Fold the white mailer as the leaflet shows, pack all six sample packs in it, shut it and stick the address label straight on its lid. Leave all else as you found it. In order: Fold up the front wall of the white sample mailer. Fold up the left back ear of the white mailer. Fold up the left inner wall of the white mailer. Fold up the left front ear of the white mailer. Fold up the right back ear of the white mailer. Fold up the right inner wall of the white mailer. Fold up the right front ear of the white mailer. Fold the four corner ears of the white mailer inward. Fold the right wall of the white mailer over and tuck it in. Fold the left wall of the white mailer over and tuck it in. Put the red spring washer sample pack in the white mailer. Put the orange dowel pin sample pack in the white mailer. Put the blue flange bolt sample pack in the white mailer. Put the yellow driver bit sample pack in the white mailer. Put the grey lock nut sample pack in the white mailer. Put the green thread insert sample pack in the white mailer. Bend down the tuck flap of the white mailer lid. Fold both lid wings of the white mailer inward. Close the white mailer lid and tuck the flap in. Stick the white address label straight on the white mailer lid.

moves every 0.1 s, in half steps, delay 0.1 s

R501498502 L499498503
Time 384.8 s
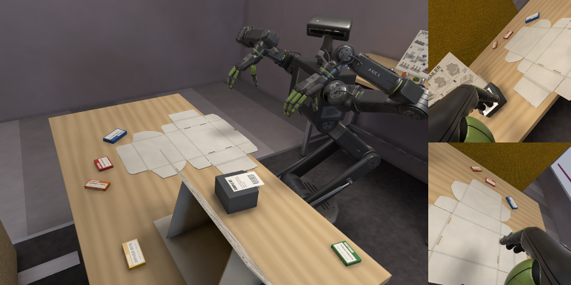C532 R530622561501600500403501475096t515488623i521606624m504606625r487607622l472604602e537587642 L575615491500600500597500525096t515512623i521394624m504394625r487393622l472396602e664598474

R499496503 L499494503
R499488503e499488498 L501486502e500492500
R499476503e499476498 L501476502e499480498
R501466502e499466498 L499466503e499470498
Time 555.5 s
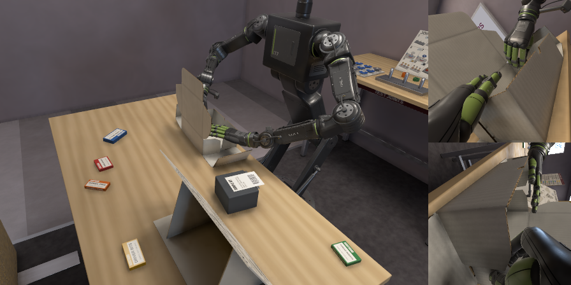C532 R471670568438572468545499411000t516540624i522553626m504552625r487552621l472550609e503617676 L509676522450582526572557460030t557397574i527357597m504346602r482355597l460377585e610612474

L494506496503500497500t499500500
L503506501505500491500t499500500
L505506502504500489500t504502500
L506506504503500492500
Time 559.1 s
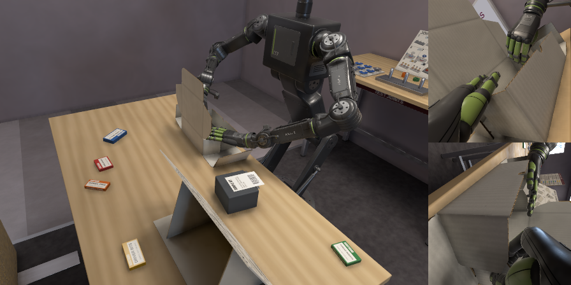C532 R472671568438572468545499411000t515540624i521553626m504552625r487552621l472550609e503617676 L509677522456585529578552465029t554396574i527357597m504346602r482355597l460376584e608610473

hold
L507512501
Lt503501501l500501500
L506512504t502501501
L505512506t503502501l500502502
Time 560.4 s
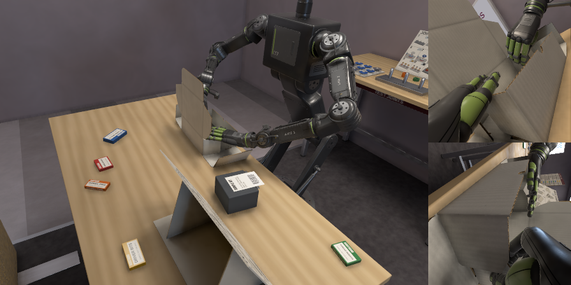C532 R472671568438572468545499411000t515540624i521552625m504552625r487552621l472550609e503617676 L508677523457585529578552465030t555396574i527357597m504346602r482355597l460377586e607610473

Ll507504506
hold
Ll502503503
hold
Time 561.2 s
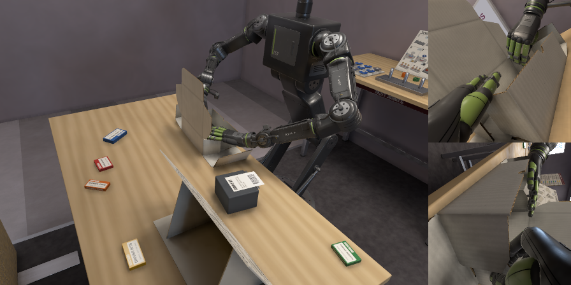C532 R472671568438572468545499411000t515540624i521552625m504552625r487552621l472550609e503617676 L508677522456585529578552465030t556397575i527357597m504346602r482355597l465379588e608611474

hold
hold
L508516503
L507518501
L507520501
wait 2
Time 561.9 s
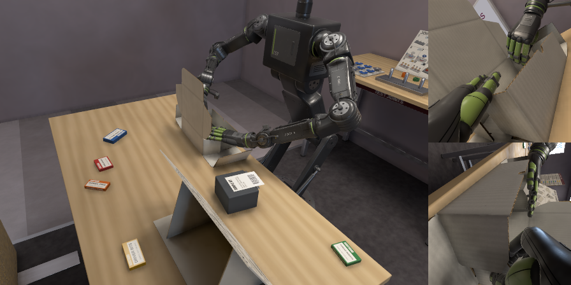C532 R472671568438572468545499411000t515540624i521552625m504552625r487552621l472550609e503617676 L508677522456585529578552465030t556396575i527357597m504346602r482355597l466379588e607611474

L508520503
L508522503
L508524503
L510526502
L510526502
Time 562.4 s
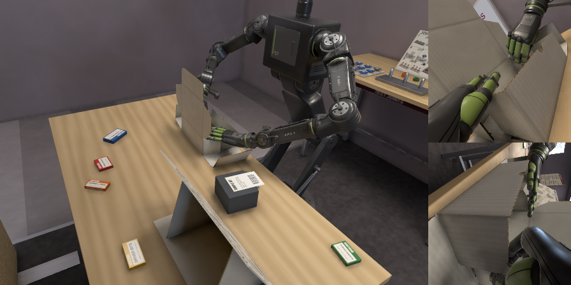C532 R472671568438572468545499411000t515540624i521552625m504552625r487552621l472550609e503617676 L508677522456585529578553465030t555396574i527357597m504346602r482355597l466378587e607611474

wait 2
R503504501t503513495i499488495m500498499
R503502501t501503499i500497499m500499500r500499500
Rt500498500i500502500m500502500r500502500l500502500
Rt500497500i500504500m500504500r500504500l500504500
Rt500494500i500508500m500508500r500509500l500507500
Rt501480500i500518500m500516500r500516500l499520500
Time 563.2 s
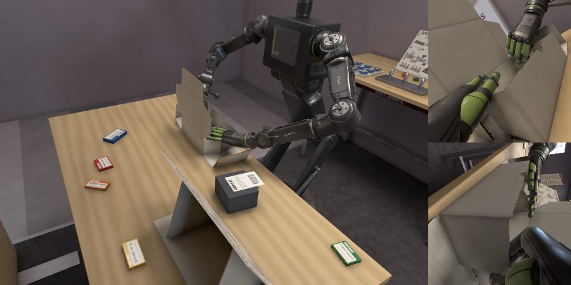C532 R472671568439572469545500411004t515537624i520556625m504555625r487555621l473553609e503617676 L508677522456585529578553465030t555396574i527357597m504346602r482355597l466378587e607611474

Rt500471500i500524500m500527500r500528500l500525502
Rt500465500i500533500m500530501r500535501l500538497
Rt500469498i501532499m500533500r500534501l500530495
Rt500480499m500524500r500522499l501517494
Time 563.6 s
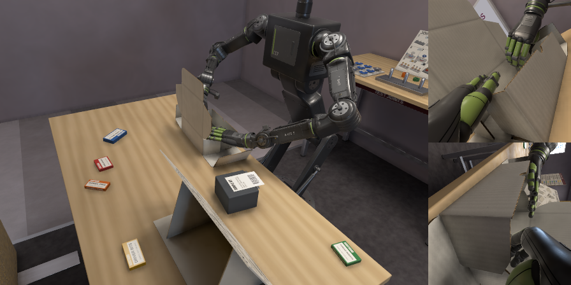C532 R472671568439572469545500411069t515503625i520588626m504587626r487590623l472589609e503617676 L508677522456585529578553465030t555396574i527357597m504346602r482355597l466378587e607611474

Rt500489499m500514499r500511499l500510495
Ri500504499
Rr500502500
hold
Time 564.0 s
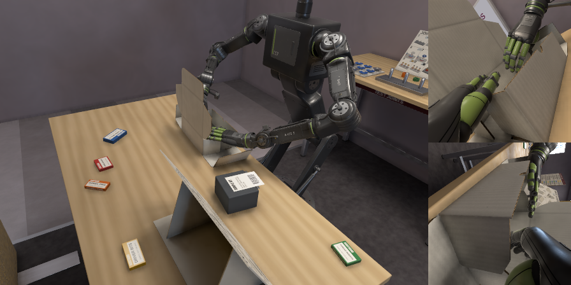C532 R472671568439572469545500411096t515488623i521605624m504606626r487606622l472603603e503617676 L508677522456585529578553465030t555396574i527357597m504346602r482355597l466378587e607611474

Rl500501499
hold
hold
hold
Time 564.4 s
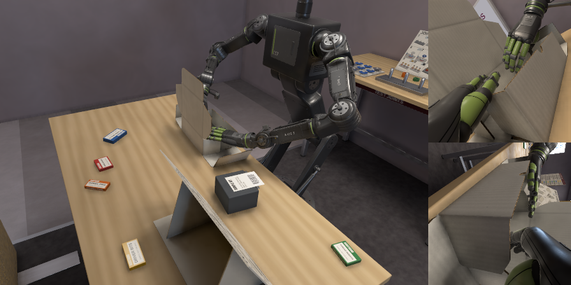C532 R472671568439572469545500411096t515487623i521606624m504606625r487607622l473601604e503617676 L508677522456585529578553465030t555396574i527357597m504346602r482355597l466378587e607611474

R514482507
R526466514499500498500
R529452520497496488500
R527444521494492477500
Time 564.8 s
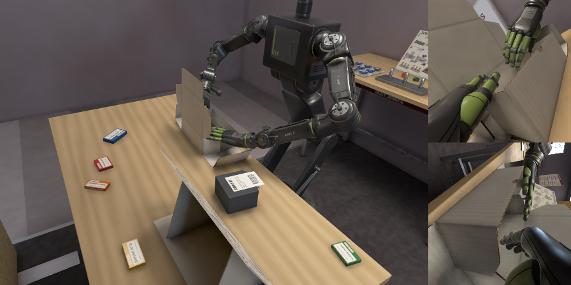C532 R476665571442574467546497411096t515487623i521605624m504606625r487607622l473601604e503613680 L508677522456585529578553465030t555396574i527357597m504346602r482355597l466378587e607611474

R520444520493490470500
R515448519491490467500
R509450520493492466500
R502450523493492466500e505474520
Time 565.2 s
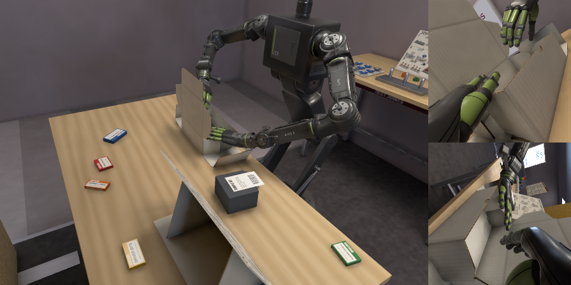C532 R480654575462583459549481415096t515488623i521605624m504606625r487607622l473601604e500599685 L508677523456585529578553465030t555396574i527357597m504346602r482355597l466378587e607611474

R498452525491490467500e514494520
R488456532491490465500
R477454541490488458500
R470462549488486455500
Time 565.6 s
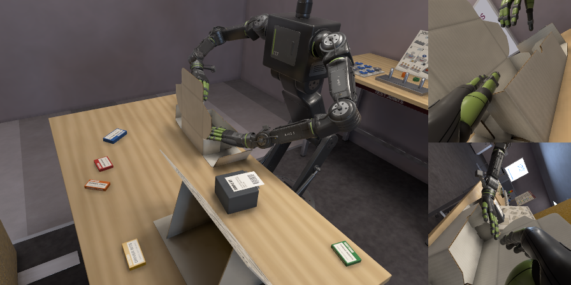C532 R479644582489587451547461421096t515488623i521605624m504606625r487607622l473601604e502598689 L508677523456585529578552465030t555396574i527357597m504346602r482355597l466378587e607611474

R467480553488486455500
R466504551490488454500
R467530548490488454500
R476558533491490467500
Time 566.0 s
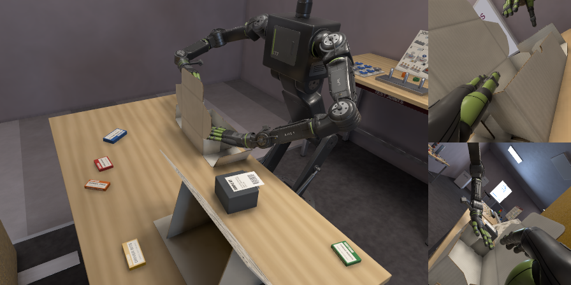C532 R473644593522579443538439430096t515488623i521605624m504606625r487607622l473601604e502603685 L508677523456585529578552465030t555396574i527357597m504346602r482355597l466378587e607611474

R490586516494496483500
R499590503497500493500
R504572498e508548465
R503542497500500500500e507532477
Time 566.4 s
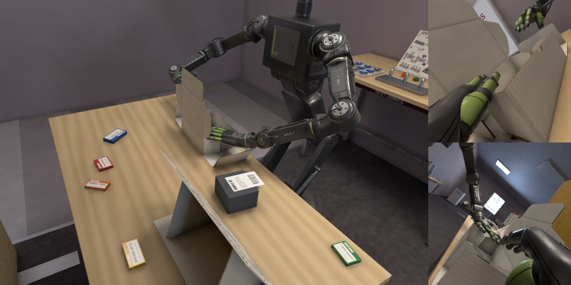C532 R472661595530574440533433434096t515488623i521605624m504606625r487607622l473601604e503614677 L508677523456585529578552465030t555396574i527357597m504346602r482355597l466378587e607611474

Re502514490
R502502499
hold
hold
hold
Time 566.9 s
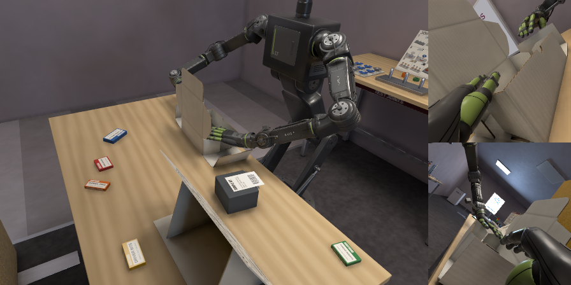C532 R472663595530574440533433434096t515488623i521605624m504606625r487607622l473601604e503616676 L508677523456585529578552465030t555396574i527357597m504346602r482355597l466378587e607611474

hold
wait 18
R508516483495498498500
R512532468489496496500
R515528465489498494500e509542456
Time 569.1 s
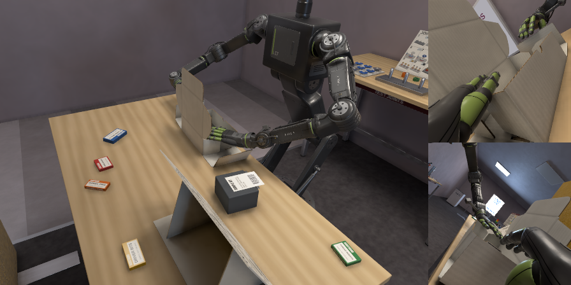C532 R473666591532571438533430437096t515488623i521605624m504606625r487607622l473601604e503620672 L508677523456585529578552465030t555396574i527357597m504346602r482355597l466378587e607611474

R514514472489500494500e513534470
R518504472489500494500
R519494469491500495500
R519476469
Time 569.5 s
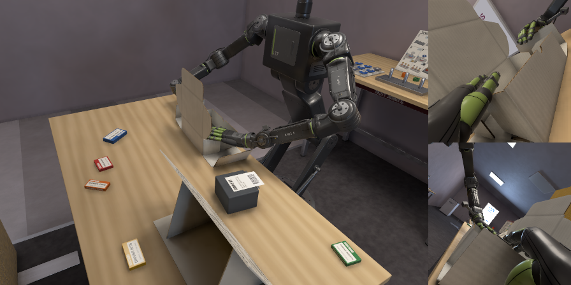C532 R476668586534566433531424442096t515487623i521605624m504606625r487607622l473601604e505625667 L508677523456585529578553465030t555396574i527357597m504346602r482355597l466378587e607611474

R517456470
R519450469503500501500t501505502
R522456466506500504500t501506502
R524462461510500507500t501506502
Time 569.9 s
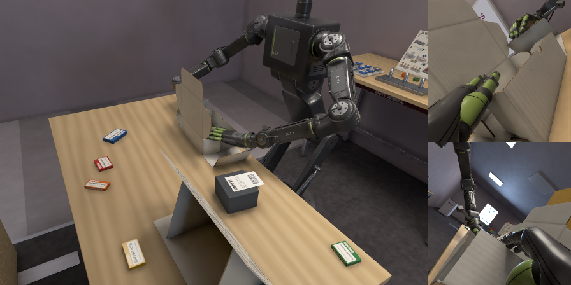C532 R479659579534567434531426440096t515485622i521605624m504606625r487607622l473601604e505623670 L508677523456585529578552465029t555396574i527357597m504346602r482355597l466378586e607611474

R527468457512500508500t501506502
R527478457517500508500e484478503
R525486458518502510500t500505502
R522492461514502507500
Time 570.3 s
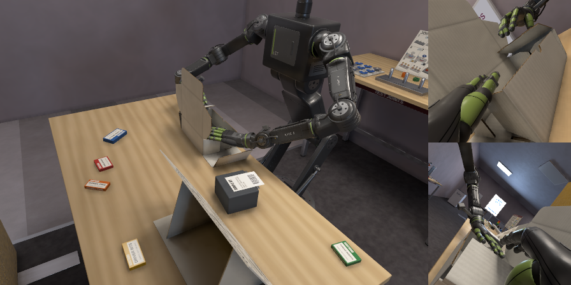C532 R484655570529577443536436432096t515487623i521605624m504606625r487607622l473601604e502619671 L508678522456585529578552465029t555396574i527357597m504346602r482355597l466377586e607611474

R520498467509500505500
R512498479t501504501
hold
hold
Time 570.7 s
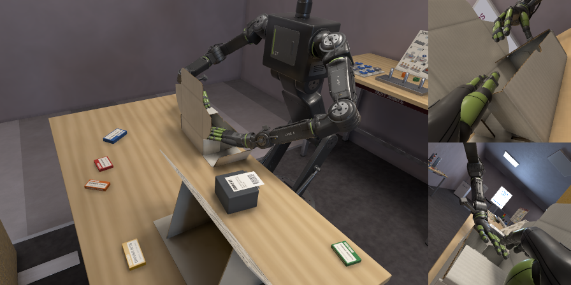C532 R486655566527580447537440429096t515486622i521605624m504606625r487607622l473601604e501619669 L508678523456585529578553465029t555396574i527357597m504346602r482355597l466377586e607611474

R502498499500500500500t501507503
hold
Rt501507503
R504498498497500499500i500492501m500494500r500494500l500494503
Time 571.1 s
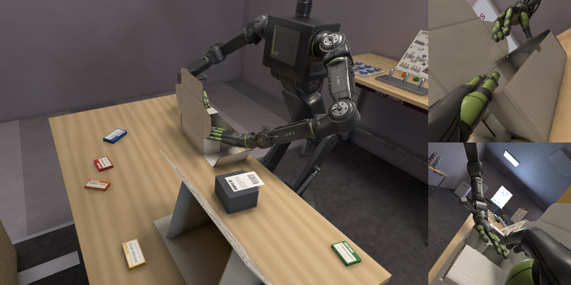C532 R486655566527580447537440429096t515487622i521605624m504606625r487607622l473601604e501619669 L508678523456585529578553465029t555396574i527357597m504346602r482355597l466377586e607611474

R502492499494500496500t500504501i500484501m500488500r500488500l500489505
R501486502489500494500t500502501m500488500r500489500l500489504
R500486504486500493500t501502501i500488500m500488500r500489500l500489502
R499492507487500495500i500488500m500488500r500489500l500487501
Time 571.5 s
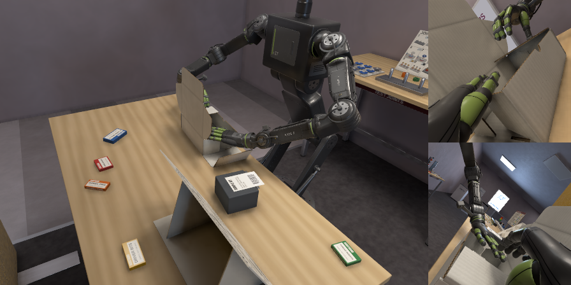C532 R486653567530576442535435433090t514485622i521589625m504592625r487593622l473587609e502620669 L508677522456585529578553465029t555396574i527357597m504346602r482355597l466377586e607611474

R496498506491500495500i500488500m500488500r500489500l499488500
R498502505494500496500i500488500m500488500r500489500l500489500
R498502505i500488500m500488500r500488500l500495500
R500502504i500495500m500488500r500488500l500495500
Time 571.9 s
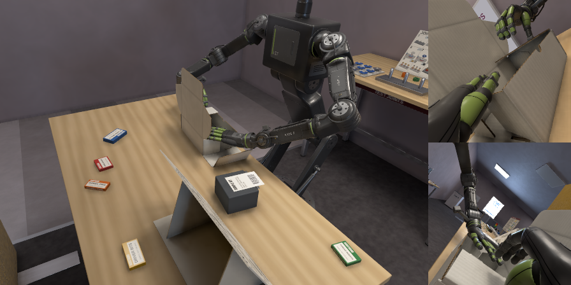C532 R485653568532572438533430436073t515486623i521573625m504577626r487579622l473573609e503622669 L508678523456585529578553465029t555396574i527357597m504346602r482355597l466377586e607611474

R499502503i500495500m500495500r500489500
R499504503i500497500m500495500r500494500l500497500
R499504503503500501500t500509502i500496499m500500499r500495500l500496500
R501506502505500502500m500500499l500497500
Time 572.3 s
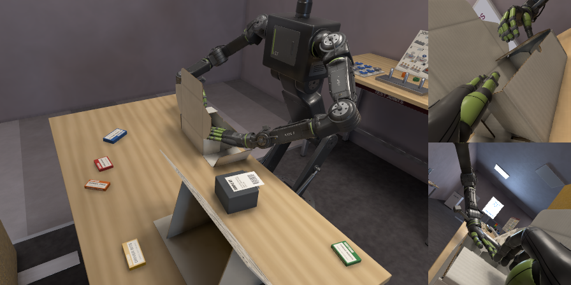C532 R485654569531572439533431436065t515489623i521567625m504569625r487568622l473569609e503621669 L508678523456585529578553465029t555396574i527357597m504346602r482355597l466377586e607611474

R503506501505500502500t500511503i500495499m500497499r500494500l500494500
R502506499506500504500
R502508499510500507500
R502510499512500508500
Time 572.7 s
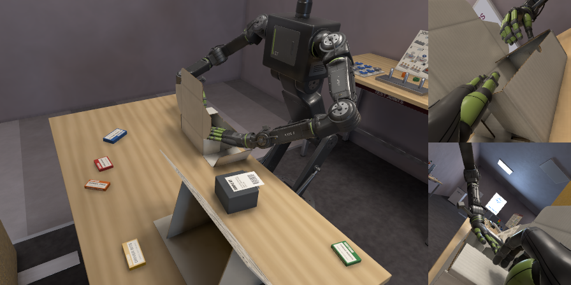C532 R484656569530576442535435433053t515497626i521563624m504567624r487563622l473564609e503621670 L508678523456585529578553465029t555396574i527357597m504346602r482355597l466377586e607611474

R503512497517500508500
R503514497522500510500
R502518495526502514500e479474498
R505520496527500516500e479472497
